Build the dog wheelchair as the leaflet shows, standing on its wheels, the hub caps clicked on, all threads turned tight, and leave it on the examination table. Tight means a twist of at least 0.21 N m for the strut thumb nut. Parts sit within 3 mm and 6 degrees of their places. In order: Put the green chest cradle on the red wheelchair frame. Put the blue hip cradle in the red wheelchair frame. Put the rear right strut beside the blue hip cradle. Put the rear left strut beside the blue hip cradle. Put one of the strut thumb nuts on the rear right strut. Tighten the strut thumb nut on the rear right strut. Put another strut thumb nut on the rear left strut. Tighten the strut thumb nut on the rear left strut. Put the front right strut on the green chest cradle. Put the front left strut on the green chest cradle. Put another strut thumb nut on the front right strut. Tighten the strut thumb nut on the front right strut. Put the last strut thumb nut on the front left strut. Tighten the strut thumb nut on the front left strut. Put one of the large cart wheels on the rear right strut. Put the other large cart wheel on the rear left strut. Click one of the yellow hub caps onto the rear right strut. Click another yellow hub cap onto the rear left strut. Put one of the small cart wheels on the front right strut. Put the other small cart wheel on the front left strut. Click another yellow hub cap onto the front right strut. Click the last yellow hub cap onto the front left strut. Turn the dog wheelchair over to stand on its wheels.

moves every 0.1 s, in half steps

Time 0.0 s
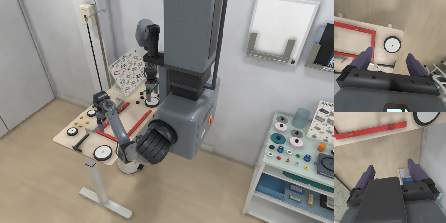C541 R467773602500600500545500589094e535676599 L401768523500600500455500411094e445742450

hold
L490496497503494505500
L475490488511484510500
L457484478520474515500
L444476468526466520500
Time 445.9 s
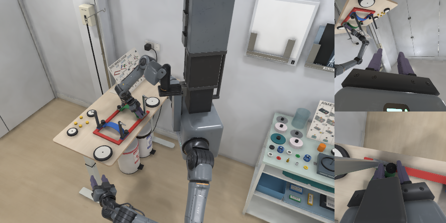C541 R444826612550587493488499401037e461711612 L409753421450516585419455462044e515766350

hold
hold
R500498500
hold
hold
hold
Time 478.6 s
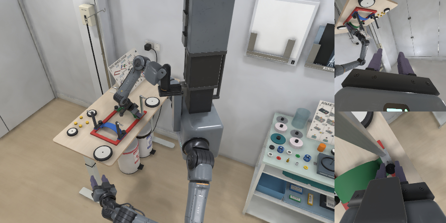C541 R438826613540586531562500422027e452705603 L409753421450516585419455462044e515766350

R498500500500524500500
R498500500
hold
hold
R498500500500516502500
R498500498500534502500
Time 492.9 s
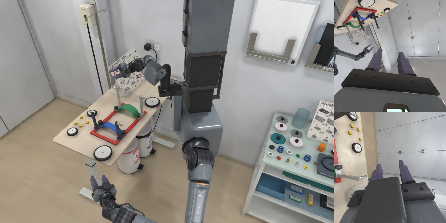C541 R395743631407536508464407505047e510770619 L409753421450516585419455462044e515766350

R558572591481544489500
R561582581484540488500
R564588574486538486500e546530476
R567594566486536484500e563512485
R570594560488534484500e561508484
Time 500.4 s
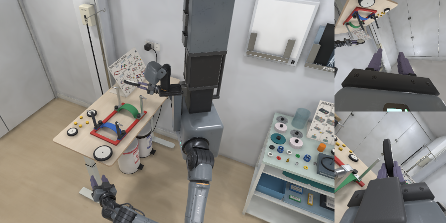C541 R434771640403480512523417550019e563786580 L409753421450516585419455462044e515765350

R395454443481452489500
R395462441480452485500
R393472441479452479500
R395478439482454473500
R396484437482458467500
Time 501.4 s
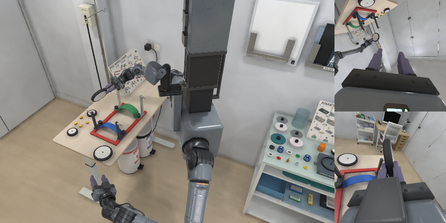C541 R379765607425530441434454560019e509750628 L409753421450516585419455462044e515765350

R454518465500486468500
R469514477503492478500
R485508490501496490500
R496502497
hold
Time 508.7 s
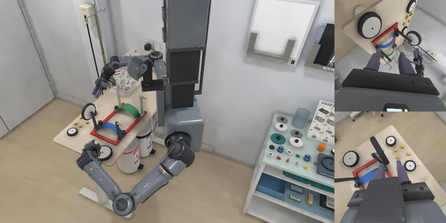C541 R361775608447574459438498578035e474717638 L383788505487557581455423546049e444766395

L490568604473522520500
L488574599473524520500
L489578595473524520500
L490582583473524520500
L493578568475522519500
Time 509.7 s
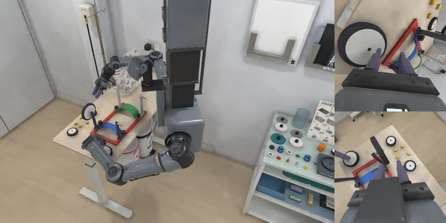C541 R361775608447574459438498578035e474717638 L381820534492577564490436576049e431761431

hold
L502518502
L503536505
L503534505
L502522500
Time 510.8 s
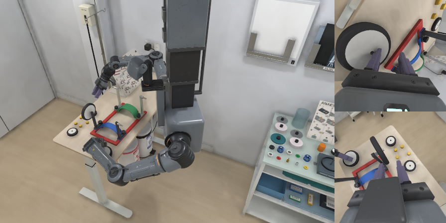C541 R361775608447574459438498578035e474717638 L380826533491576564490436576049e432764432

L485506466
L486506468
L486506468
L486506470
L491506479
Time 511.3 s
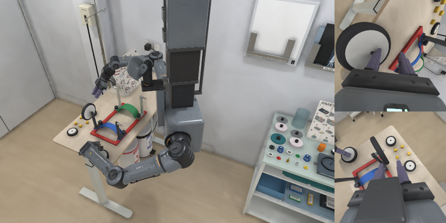C541 R361775608447574459438498578035e474717638 L376826526491576564490435576048e432763428

hold
hold
hold
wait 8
L502492484506500501500
L505482466516500502500
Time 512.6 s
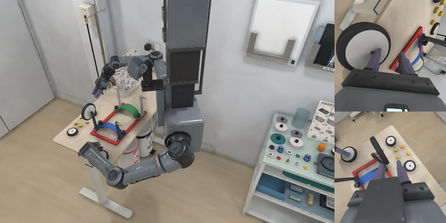C541 R361775608447574459438498578035e474717638 L376825525491575565490434575049e432763425

L508480441530500504500
L513486419542500506500
L515492407548500507500
L514496411551500509500
L509514437553500509500
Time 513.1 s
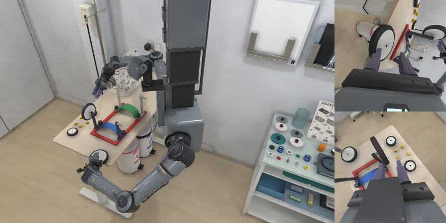C541 R361775608447574459438498578035e474717638 L379822503488545588494411545049e448775399

L505536464553502508500
L503552482553502508500
L501554490550500507500
L501538506534498505500
L497516522516498502460
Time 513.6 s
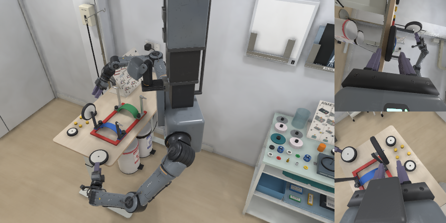C541 R361775608447574459438498578035e474717638 L380833498487503599500400502049e453786408

L494504531506500501460
L493500533500500500460
L497500522500500500460
L499500506500500500467
hold
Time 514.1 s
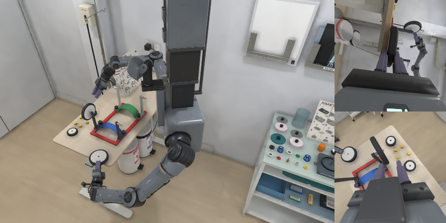C541 R361775608447574459438498578035e474717638 L379834504487500599500400500020e451786414

hold
hold
hold
L501466504499500504500
L503430510499502510500
L509406523499510524500
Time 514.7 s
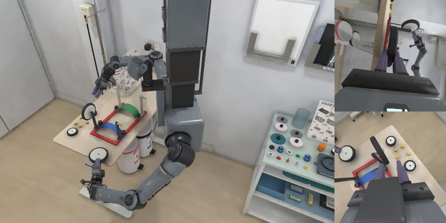C541 R361775608447574459438498578035e474717638 L379826506487501599503400501020e452786409

L519394539498516540500
L528390548497518548500
L536392543499520548500
L547394541501520551500
L553398540501520553500
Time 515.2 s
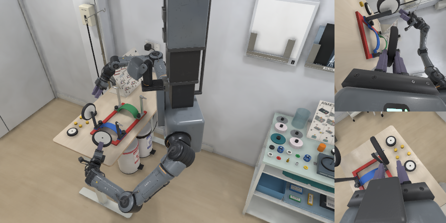C541 R361775608447574459438498578035e474717638 L388797517504501600546411499020e448777402

L559406537503522553500
L562420533503524553500
L564434533505524553500
L564448531505526553500
L563470529507526551500
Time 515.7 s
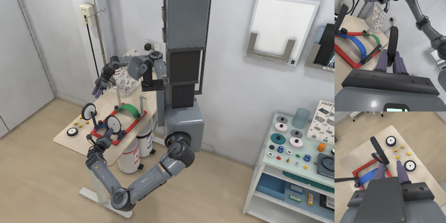C541 R361775608447574459438498578035e474717638 L405777526525506597582445482020e441765400

L561492529509526552500
L555522528509526550500
L547546527507526549500
L533566525508526544500
L517574525509522538500
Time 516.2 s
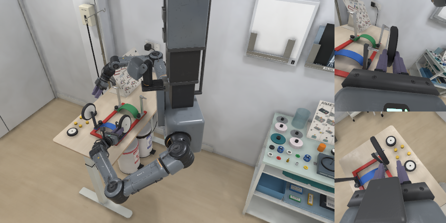C541 R361775608447574459438498578035e474717638 L419785533545514588589490456020e434758408

L493552523505512523500
L475522521501506508500
L476504513
hold
hold
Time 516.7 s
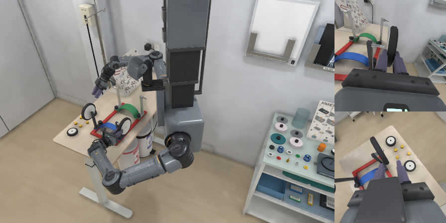C541 R361775608447574459438498578035e474717638 L416792538549518586587500450020e430755417

hold
hold
hold
L497502504502498500500
L495504507
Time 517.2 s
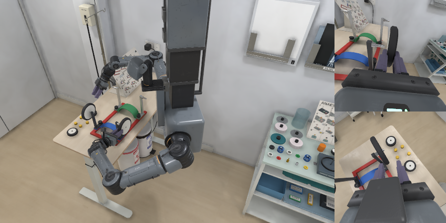C541 R361775608447574459438498578035e474717638 L416792538548517586587500451020e431756417

L493502507
L491500507
L487498506
L483498508
L487500506
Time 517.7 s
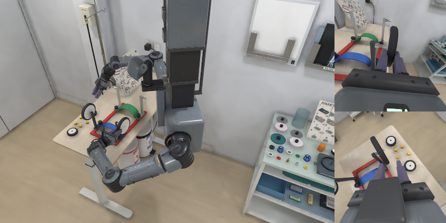C541 R361775608447574459438498578035e474717638 L413792540548517586587500451020e430755420

hold
hold
hold
hold
hold
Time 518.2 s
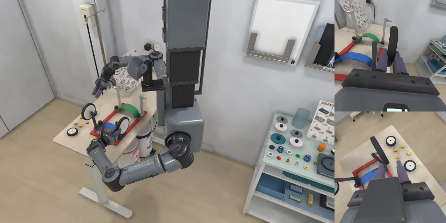C541 R361775608447574459438498578035e474717638 L413792540548517586587500451020e430755421

hold
hold
hold
hold
hold
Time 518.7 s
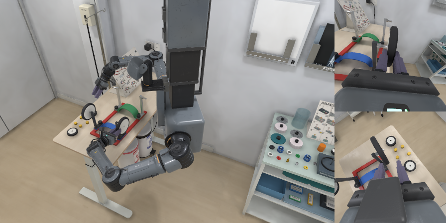C541 R361775608447574459438498578035e474717638 L413792540548517586587500451020e430755421

L492498503
L485498508
L481498509
L482500510500500500516
L485500508
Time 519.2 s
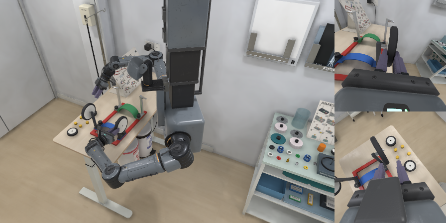C541 R361775608447574459438498578035e474717638 L409792542548517586587500451020e429754425

L487498506
hold
hold
hold
hold
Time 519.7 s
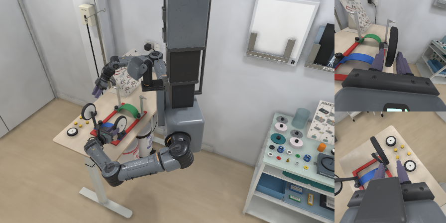C541 R361775608447574459438498578035e474717638 L408792543548517586587500451036e428754427

hold
hold
R492498517509492505500 L486496474
R485496534519482511500 L475486450502496498500
R479496546526476516500 L476460442508486489500
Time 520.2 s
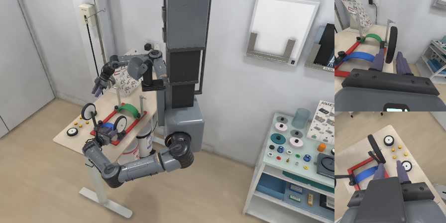C541 R360775612446575461433490574035e473714638 L405791538547516587588500452036e428753422

R478496555534470519500 L487436446515474476500
R481498564537466521500 L502424458520468471500e559572409
R483502566539464522503 L510422471520468471500e567578427
R489504565541464522500 L508436483517472476500
R491506563541466524500 L504456488513478482500
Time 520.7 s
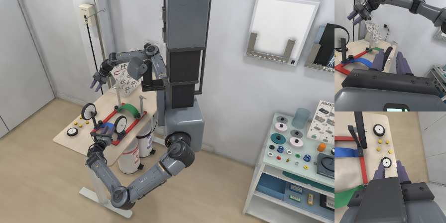C541 R355775629443577470419455539035e469705635 L404772528523494597596484476036e442769401

R495510564539466524500 L503476494508488489500
R500514561539464522500
R502516557541464522500
R506520555541464524500
R513526552539464524500
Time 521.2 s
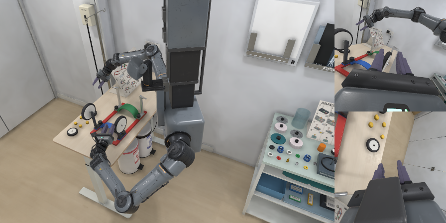C541 R355779646436573479427433488038e471705635 L404769527517490598596480481036e445772399

R515528549539464522500
R516530545539466522503
R519532539539466522500e508504503 L498500500
R520534531535468521500e506506503
R518532527532472519500
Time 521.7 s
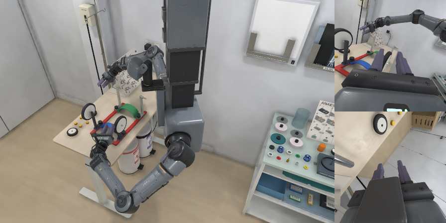C541 R361787657428567482453433442041e473707636 L404769527517489598596480481036e445772399

R516526518524478514500
R512520512517484510500
R507512507509492505500
hold
hold
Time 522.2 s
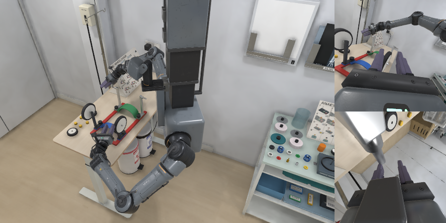C541 R363792660425564482466440428041e474709637 L404769527517489598596480481036e445772399

B500500501
B500500509
B499501523
B499501539
B499501552
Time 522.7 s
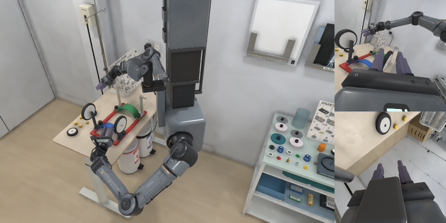C541 R353791650427564477471440426041e465709634 L403769520511489599597480487036e452772395

B499501562
B499501566
B499500567
B499500563
B500501555
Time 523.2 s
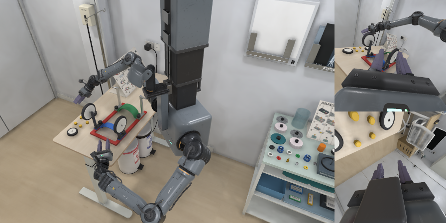C541 R321792606435564460490440421041e433709618 L401769492486490598597480512036e479772384

B500501542
B500500528
B500500512
hold
hold
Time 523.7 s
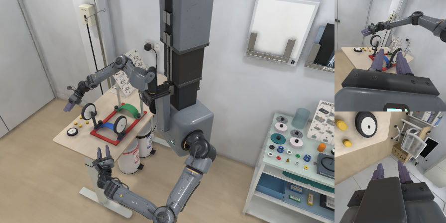C541 R311792588439564454497440420041e422709610 L402769482477489597596480520036e490772381

hold
hold
R478492515505494507500
R455484530510486514500
R453484536512484516500
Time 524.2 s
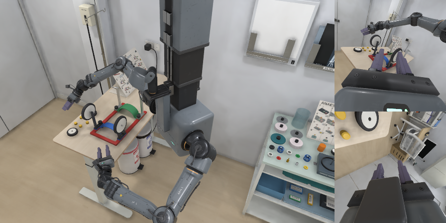C541 R307790591438563453504443418041e421713610 L402769482477489597596480520036e490772381

R461490535512484516500
R471496532512484516500
R480502529514484518500
R488508527515482520500
R509528525519476525500
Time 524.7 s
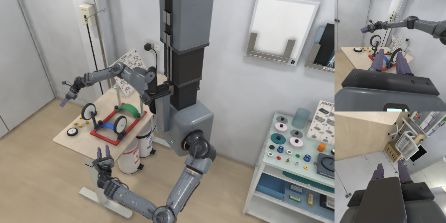C541 R300789600436559451527457414041e416721608 L402769482477489597596480520036e490772381

R529548520522470531500
R553568508524468532500
R570580492522472529500
R574582478516476527500
R575582472515478520500
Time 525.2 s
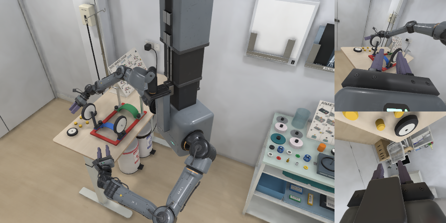C541 R314808600435552445558487419041e421729612 L402769482477489597596480520036e490772381

R569578469514482516500
R556568472510486514500
R533558478505492509500
R510542483501496504500
R502520488
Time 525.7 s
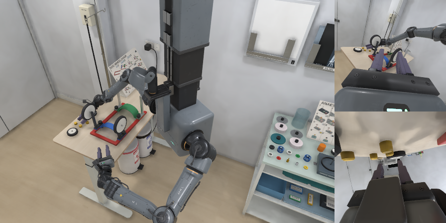C541 R327825593435549442567500426041e429740616 L402769482477490597596480520036e490772381

R499504496
hold
hold
hold
R498508500
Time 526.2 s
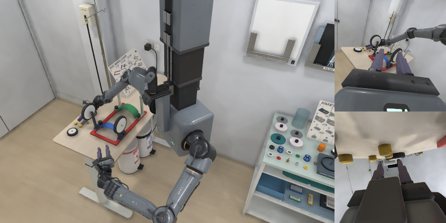C541 R326826593436550442567500426041e429740616 L402769482477489597596480520036e490772381

R496516497
R497522494
R495522493502500500460
R493520495502500500460
R494514497500500500460
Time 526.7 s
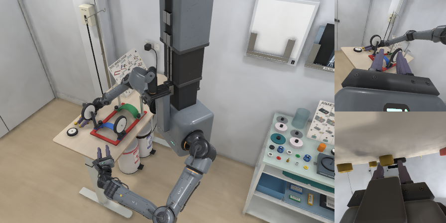C541 R325831591436550442567500426041e430747615 L402769482477489597596480520036e490772381

R498506498
hold
hold
R500500500500500500463
hold
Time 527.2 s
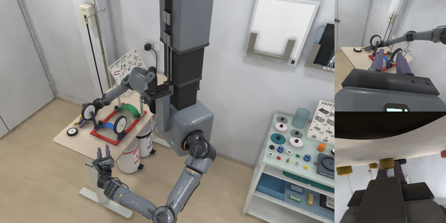C541 R325832591436550442567500426022e431749614 L402769482477489597596480520036e490772381

hold
hold
R500466502498500498500
R497434504497500495500
R495426505491500489500
R495430505484500482500
